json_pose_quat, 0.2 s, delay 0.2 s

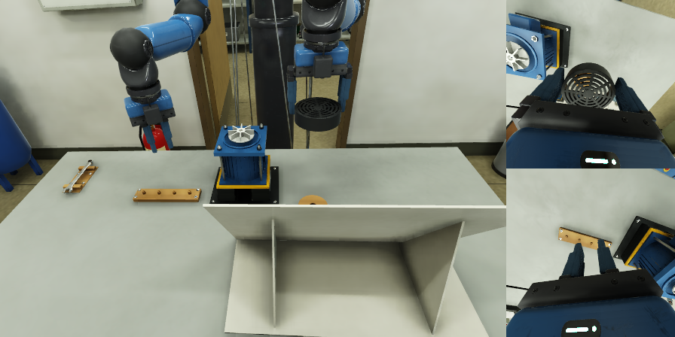R 459 -277 135, 0 0 -100, -45 89 0, 28. L 461 86 225, 0 1 -100, -1 100 1, 93. Camera 1042 -4 525, -78 -7 -63, -5 100 -6
{"right": {"position": [0.459, -0.277, 0.135], "rotation": [0.000, 0.231, -0.973, 0.001], "gripper": 0.028}, "left": {"position": [0.461, 0.086, 0.225], "rotation": [0.000, -0.007, 1.000, 0.003], "gripper": 0.093}}

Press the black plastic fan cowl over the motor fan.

{"left": {"position": [0.456, 0.026, 0.226], "rotation": [0.000, -0.001, 1.000, -0.001], "gripper": 0.090}}
